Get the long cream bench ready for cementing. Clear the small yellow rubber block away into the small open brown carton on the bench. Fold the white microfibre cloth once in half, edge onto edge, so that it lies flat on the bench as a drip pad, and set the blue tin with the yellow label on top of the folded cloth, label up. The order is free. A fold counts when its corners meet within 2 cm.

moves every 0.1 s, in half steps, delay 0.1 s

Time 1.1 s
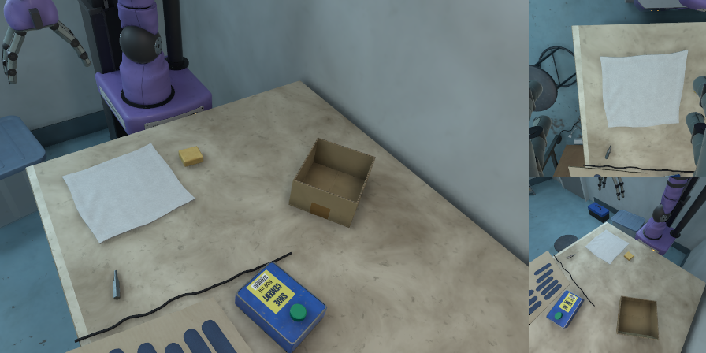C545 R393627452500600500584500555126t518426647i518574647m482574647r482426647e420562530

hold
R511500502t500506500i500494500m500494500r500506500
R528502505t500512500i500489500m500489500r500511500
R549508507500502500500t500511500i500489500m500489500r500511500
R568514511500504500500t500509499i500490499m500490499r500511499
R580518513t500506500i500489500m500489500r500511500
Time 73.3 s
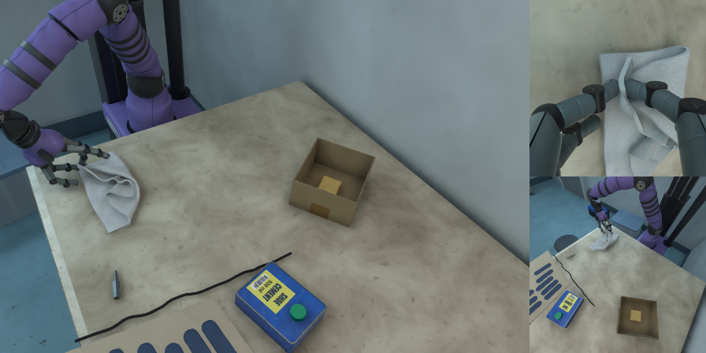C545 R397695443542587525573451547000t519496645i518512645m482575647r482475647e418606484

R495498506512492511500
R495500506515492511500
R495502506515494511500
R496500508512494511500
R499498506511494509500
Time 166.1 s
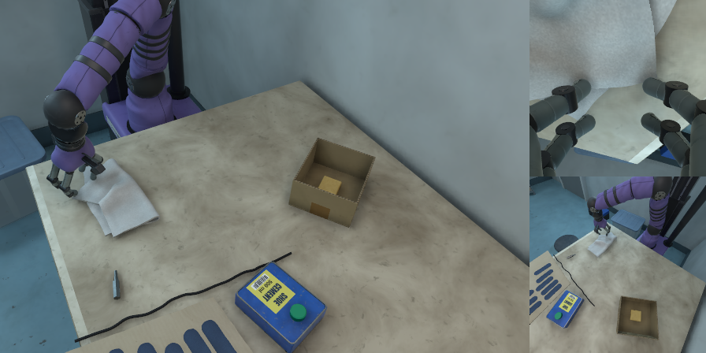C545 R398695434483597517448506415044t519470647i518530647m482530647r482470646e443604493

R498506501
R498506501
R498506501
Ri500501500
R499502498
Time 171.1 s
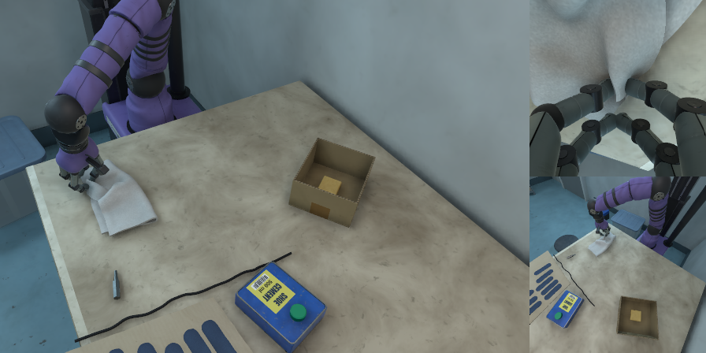C545 R400697437487596523448513416004t518492647i518513646m482504648r482493648e443604492

R501492502e506502501
R501490502
R504486502
R505484507
R504482509
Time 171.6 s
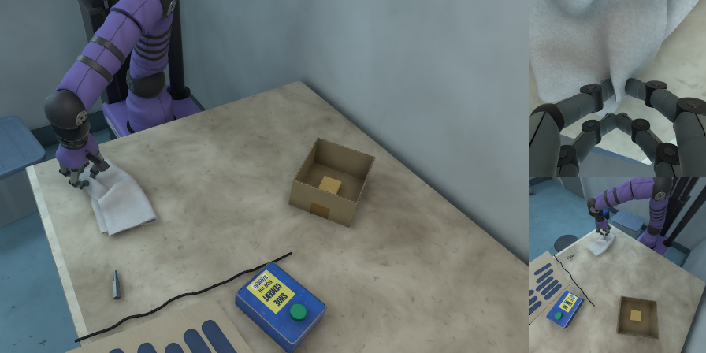C545 R401694438486596523448513416004t518492647i518513646m482504648r482493648e443604494

R505480511
R505482511
R506484508
R506486508
R504492509
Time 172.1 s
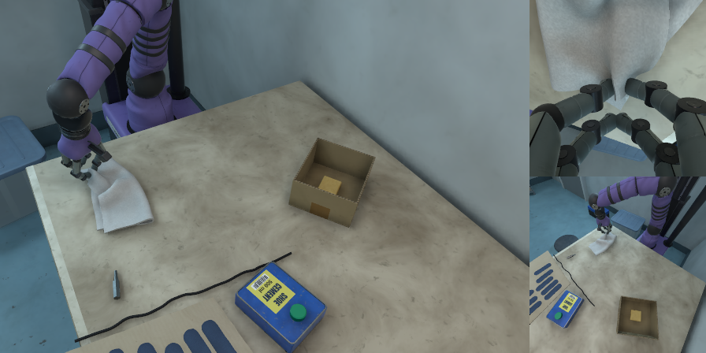C545 R402689440486596523448513416004t518492647i518513646m482504648r482493648e442602498

hold
R500498500
hold
hold
R499502503
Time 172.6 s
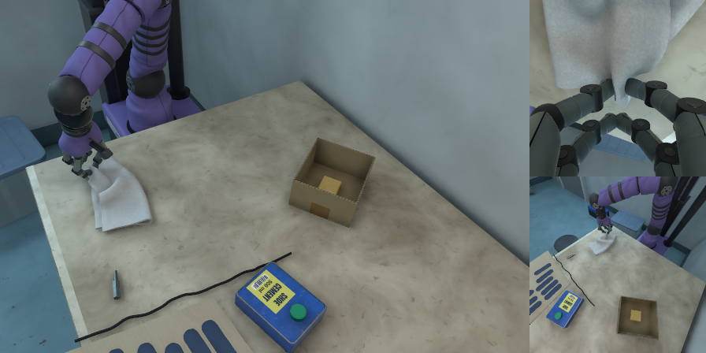C545 R403689441486596524448513416004t518492647i518513646m482504648r482493648e441601500

R499502506500502500500
R497504507500506500500
R498506508500508500500
R497508509502508499500
R497508509502508499500
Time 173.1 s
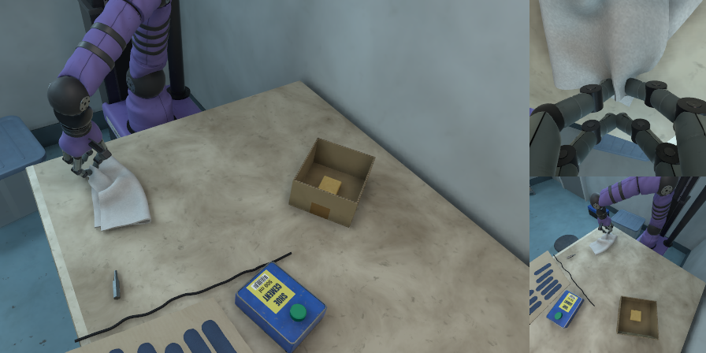C545 R402690443488596524444513418004t518492647i518513646m482504648r482493648e441601500

R498508508500506500500
R498508508498504501500
R496510508500504500500
R497510507500506500500
R498510504
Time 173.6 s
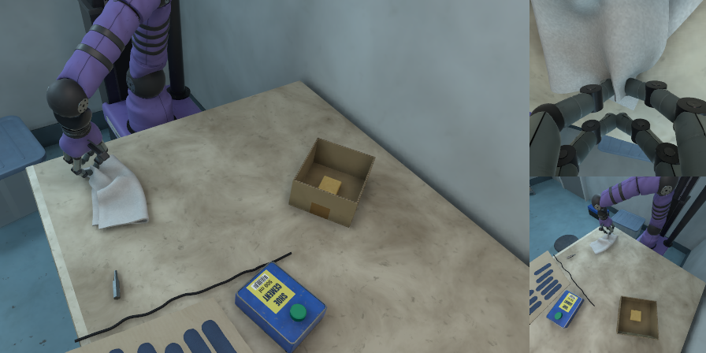C545 R402692445489596525440514421004t518492647i518513646m482504648r482493648e441601500

R499508503500502500500
hold
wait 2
Ri500502500
hold
Ri500502500
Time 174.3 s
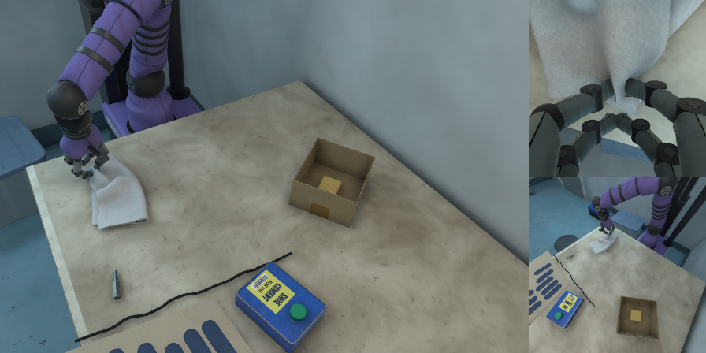C545 R402694446489596525438514422005t518494646i518515647m482504648r482493648e441601500

Ri500502500
Ri500502499
hold
hold
hold
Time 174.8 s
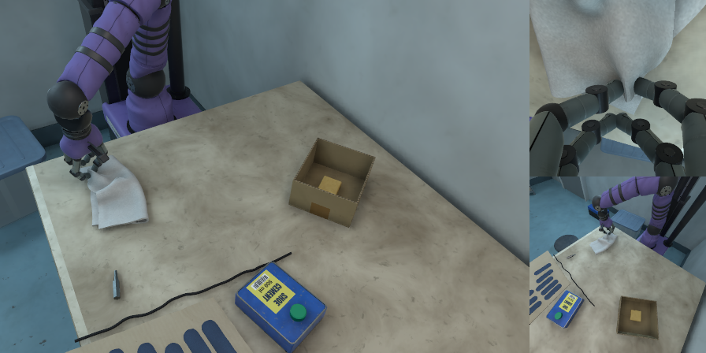C545 R402694446489596525438514422006t518499644i518522647m482504648r482493648e441601500

Ri500498500
hold
hold
Ri500503500
hold
hold
Ri500502499
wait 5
R498498501
R499496503
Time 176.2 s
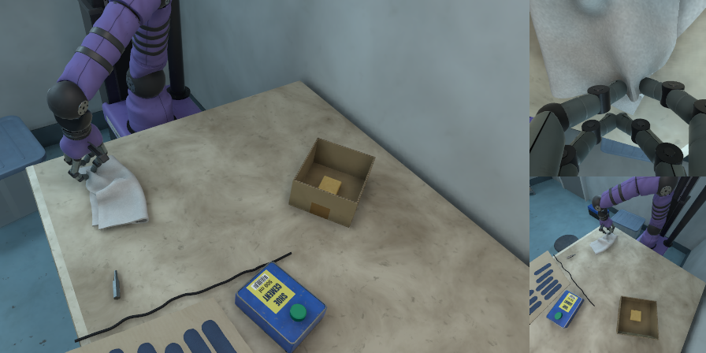C545 R402694446489596525438514422010t518501643i518526646m482504648r482493648e441601500

R499494503
R498494501
R497494499
R499494498
hold
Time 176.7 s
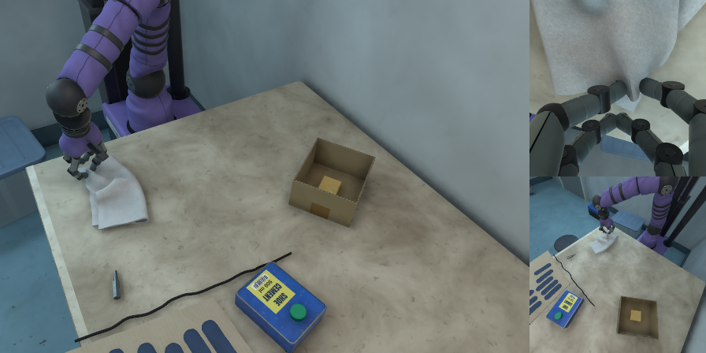C545 R401693446489596525438514422010t518501643i518526646m482504648r482493648e441600500

hold
hold
Ri500503500
hold
hold
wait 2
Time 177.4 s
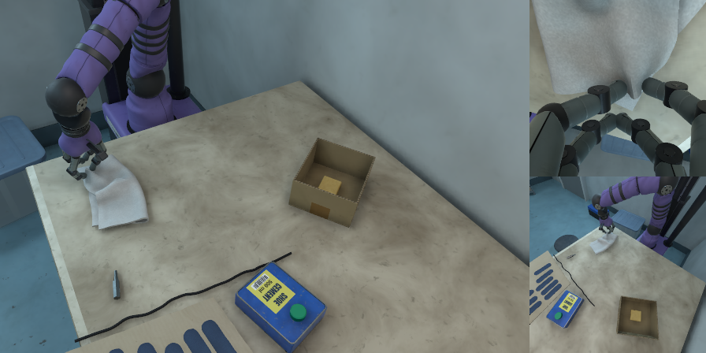C545 R401692446489596525438514422011t518501643i518528647m482504648r482493648e441600500

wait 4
Ri500498501
hold
hold
Ri500497501
hold
Ri500497500
Ri500496500
Ri500495500
hold
Ri500495499
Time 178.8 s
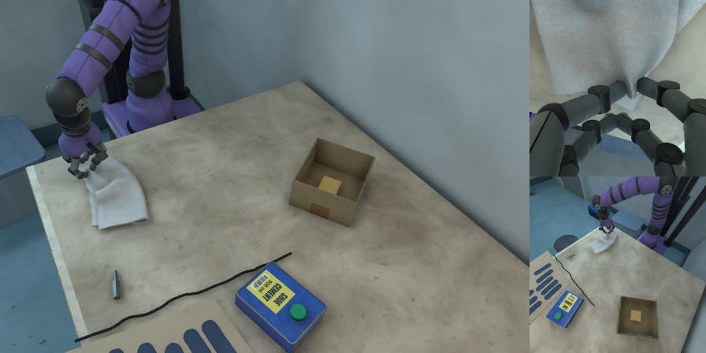C545 R401692446489596525438514422006t518501643i518523648m482504648r482493648e441600500

Ri500495499
Ri500495499
Ri500495499
R500498500i500495499
R501496502
R503492501i500495499
R504492499
R504492499
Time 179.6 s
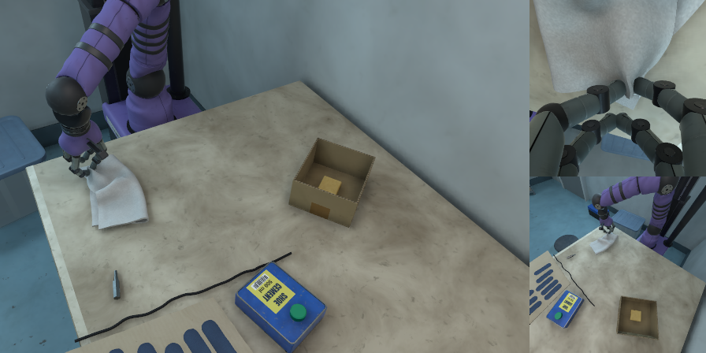C545 R402691446489596525438514422004t518500643i518520648m482504648r482493648e441600501

R503492501i500495499
R503492501
R502494499
Ri500494498
hold
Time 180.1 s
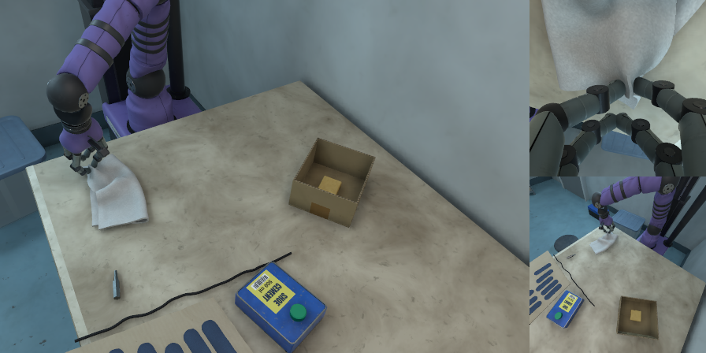C545 R402689445489596525438514422004t518500643i518520648m482504648r482493648e440600502

hold
Ri500502499
hold
Ri500502499
Ri500502499
Ri500502499
Ri500503499
Ri500503500
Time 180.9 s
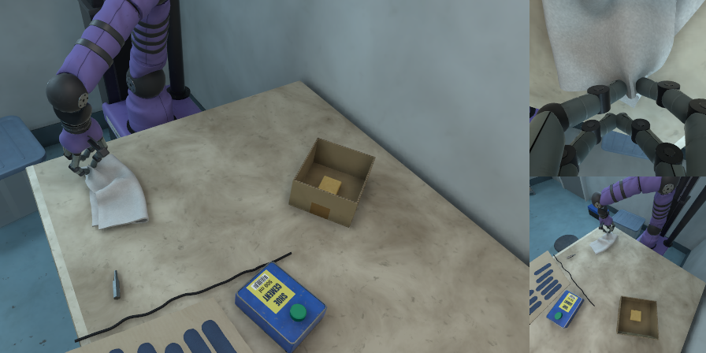C545 R402689445489596525438514422007t518501643i518524647m482504648r482493648e440600502

Ri500503500
hold
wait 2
R500498500
R502496499
R503494501
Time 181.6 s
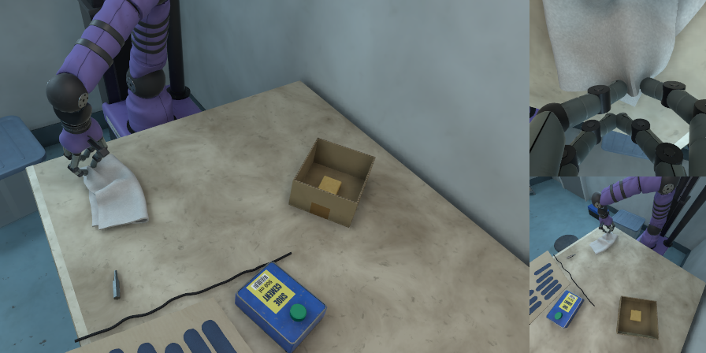C545 R402689445489596525438514422010t518501643i518527647m482504648r482493648e440600502

R503494501
R502494499
R502494499
R503496501
R504496502
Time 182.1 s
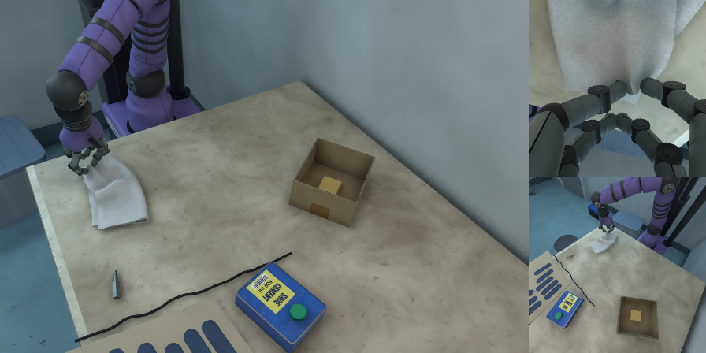C545 R403688445489596525438514422010t518501643i518527647m482504648r482493648e440599503

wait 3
Ri500498501
hold
hold
Ri500497500
Ri500496500
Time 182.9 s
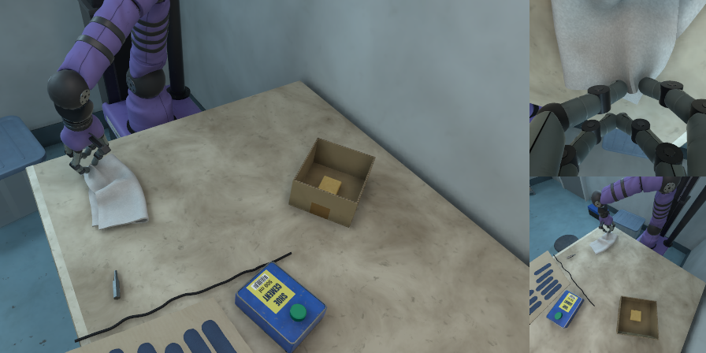C545 R404687446489596525438514422009t518501643i518526648m482504648r482493648e440599503

hold
Ri500496500
Ri500496500
Ri500496500
Ri500495499
Ri500495499
Ri500495499
Ri500495499
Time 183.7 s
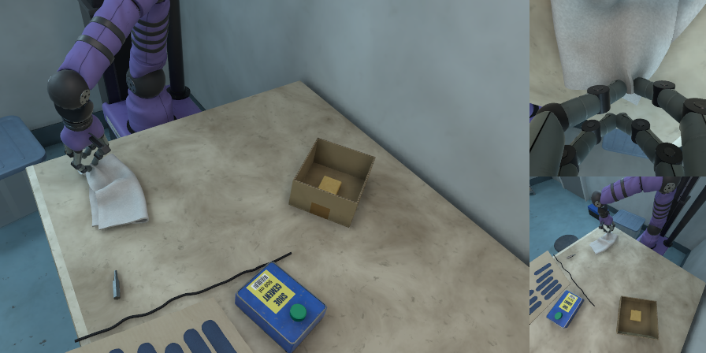C545 R404687446489596525438514422003t518500643i518520648m482504648r482493648e440599503

R501496502500502500500
R504494502500504500500i500495499
R506490505500506500500
R509486506500508500500
R512484506500510500500i500495498
R512486506500510500500
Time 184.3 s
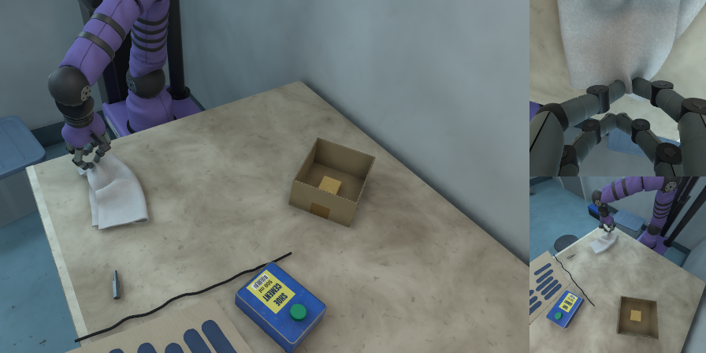C545 R405685447491596526435514425003t518500643i518519648m482504648r482493648e440599505

R512488506500510500500
R513490508500512500500
R514492510502512499500i500495499
R512494511502512499500
R515494511500510500500
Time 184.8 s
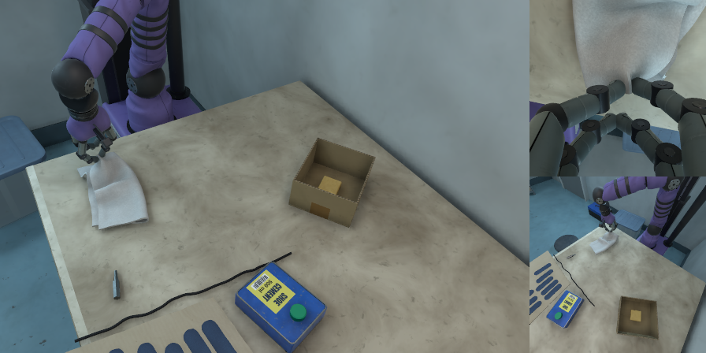C545 R409682449494596527427514433003t518500643i518519648m482504648r482493648e439597508

R518494512500510500500
R517494510500510500500i500495498
R514496510500510500500
R511496509500508500500e500498510
R509498506500506500500e502498506
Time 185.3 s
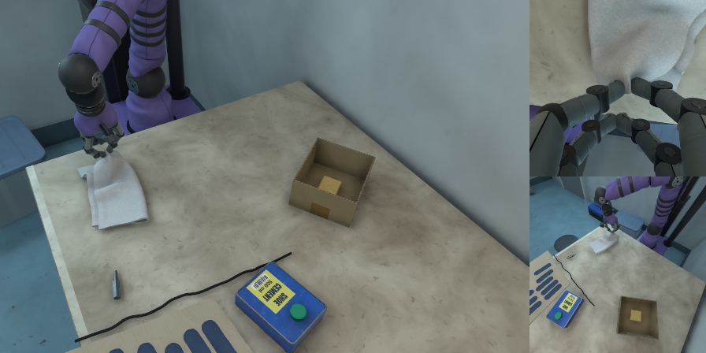C545 R413681452496596527421514440003t518500643i518518648m482504648r482493648e437596512

Ri500495499e501498504
hold
R500498500
hold
R498500501i500494498
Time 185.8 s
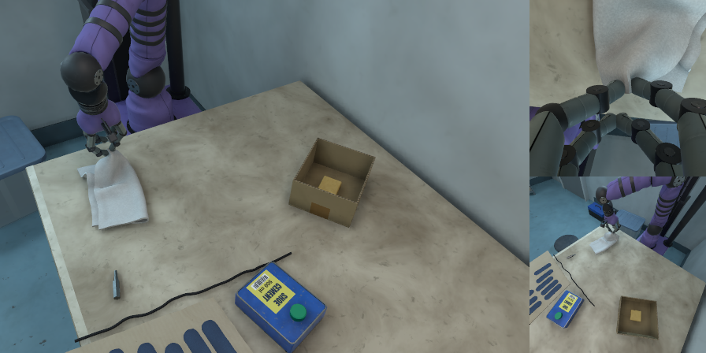C545 R414680452497596527419514442003t518499644i518518648m482504648r482493648e437596513

R495502503
R492502506500502500500
R484500509497504499500
R481500511
R479500512498502501500
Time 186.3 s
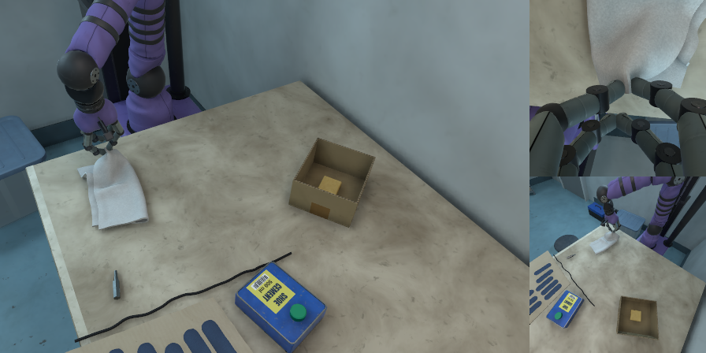C545 R411681454497596526419513444002t518499644i518518648m482504648r482493648e435595514

R480502514497504502500
R479504515
R479506512498502501500
R481506511498504501500
R480504514498504501500
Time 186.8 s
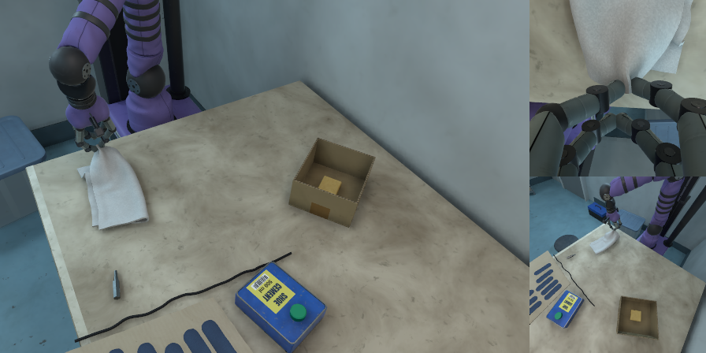C545 R405682458497597524417511446002t518499644i518518648m482504648r482493648e428594519

R481506511498502501500
R482506510497502499500
R485504510497504499500
R490502507
R497502502
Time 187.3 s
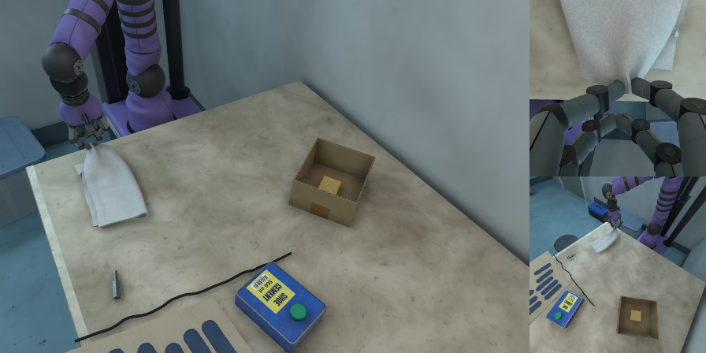C545 R401683460498597522415510448002t518499644i518518648m482504648r482493648e423593522

hold
hold
hold
R498500501498500501500
R495500503
R492500506498502501500
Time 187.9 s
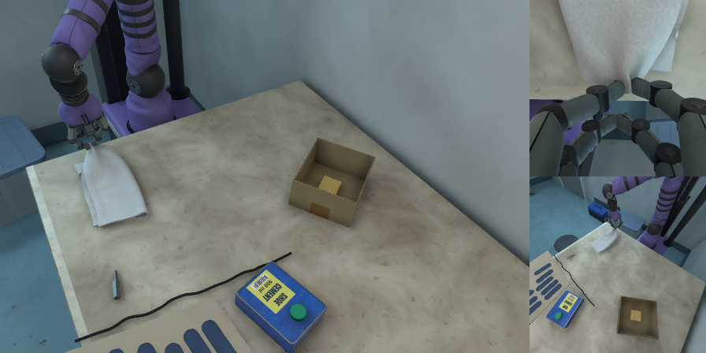C545 R401684461497598522415509448002t518499644i518518648m482504648r482493648e422593523

R492502506
R491504508
R492504510498502501500
R494502509
R495500506
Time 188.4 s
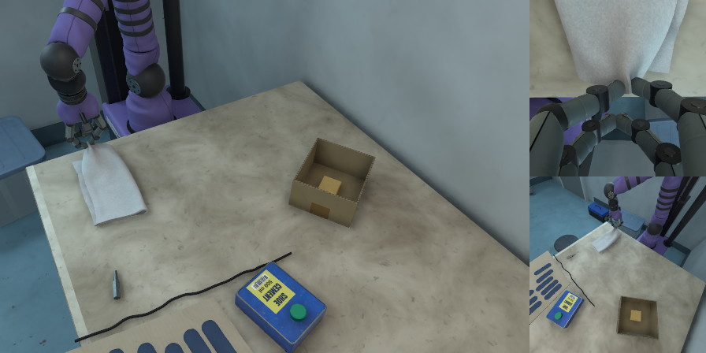C545 R399685463497598520414508449002t518499644i518518648m482504648r482493648e416593526

R497500502
hold
hold
hold
hold
R500502500498502501500
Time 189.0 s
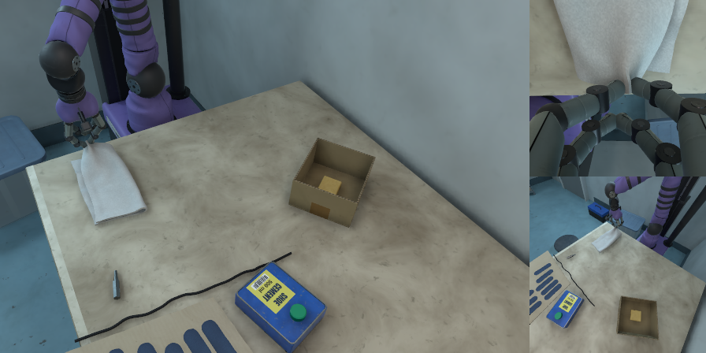C545 R398685463497598520414508449002t518499644i518518648m482504648r482493648e416593527

R497504499496502505500
R497508499497502509500
R497510499496504512500
R498512501496504512500
R498512501496504512500
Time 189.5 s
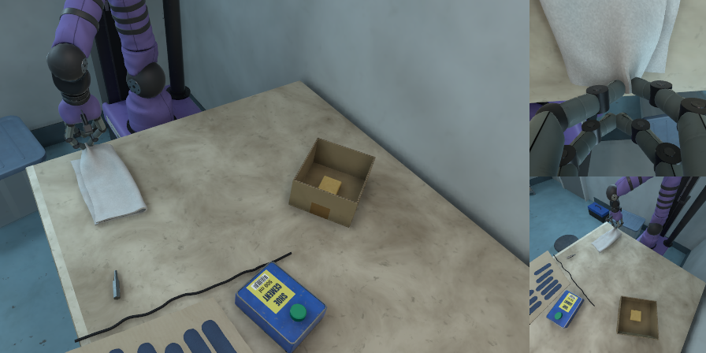C545 R397687463489598518412499452002t518499644i518518648m482504648r482493648e413593528

R500512500496504512500
R498512501496504512500
R499512503494504512500
R501512502494504512500
R501512502496504512500
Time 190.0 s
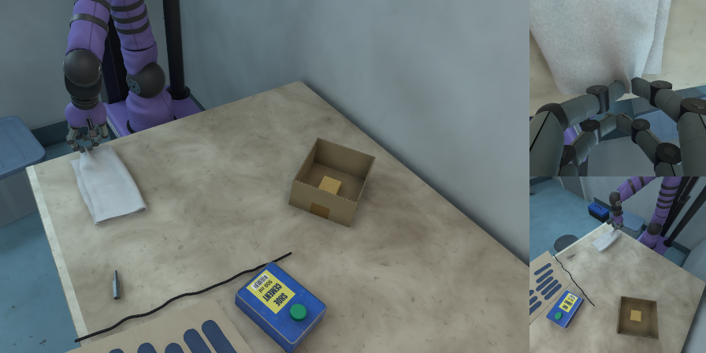C545 R397691463478597514411486456002t518499643i518518648m482504648r482493648e412593530

R503514501496504512500
R502510503497502509500
R501506504497502507500
hold
hold
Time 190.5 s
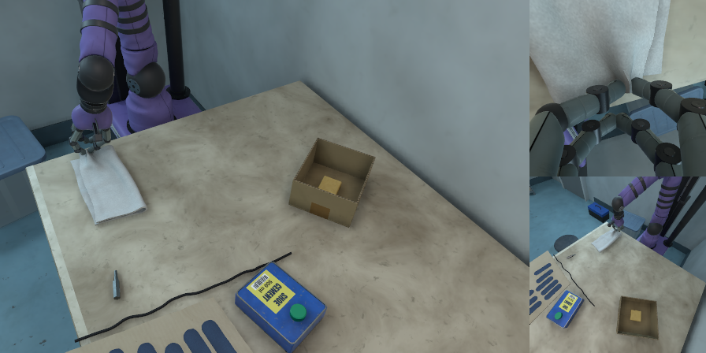C545 R397693464471595512412478458002t518499643i518518648m482504648r482493648e413593529

hold
R500502500
R500504500499500503500
R502508499
R502510499499500503500
R502512499498500504500
R503512501
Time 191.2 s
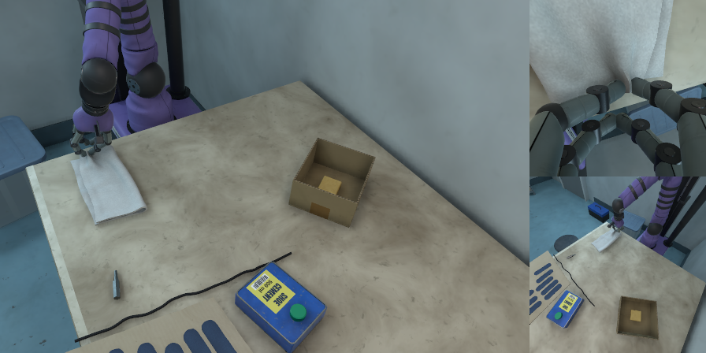C545 R397695464469594512412476458002t518499643i518518648m482504648r482493648e416593528

R503510501499500503500
R503508501498500504500
R501508502
R501506502
R501504502
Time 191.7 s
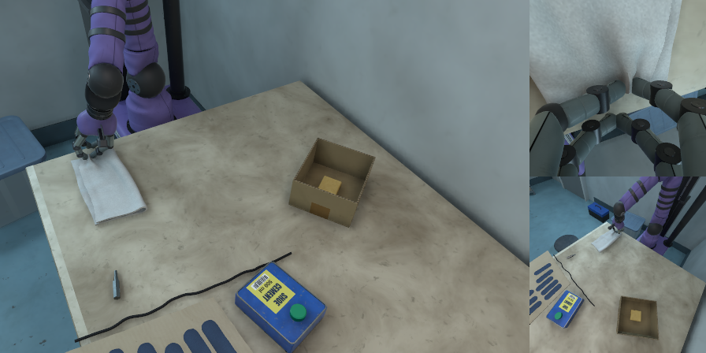C545 R397697464466594510413473459002t518500643i518518648m482504648r482493648e417592527

Ri500495499
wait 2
Ri500502500
Ri500505501
hold
Ri500505501
hold
Ri500505500
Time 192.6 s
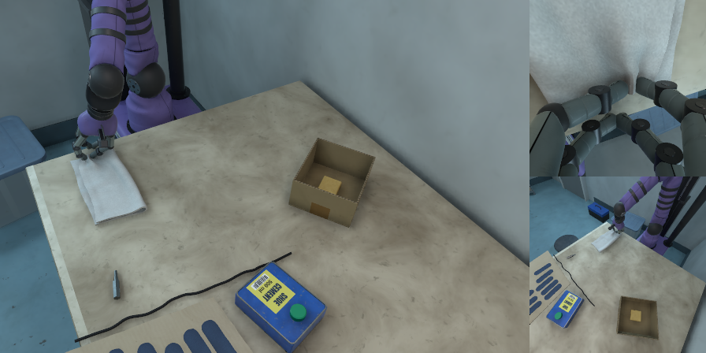C545 R398698464466594510413473459006t518502642i518524648m482504648r482493648e417593527

hold
Ri500505500
Ri500505501
Ri500506501
Ri500505501
Ri500505500
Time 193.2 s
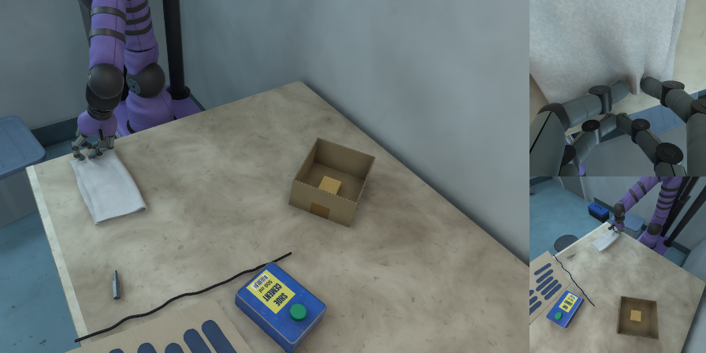C545 R398698464467594510413473459011t518502642i518529649m482504648r482493648e417593527

hold
Ri500504500
Ri500504500
Ri500505500
Ri500506500
Ri500506500
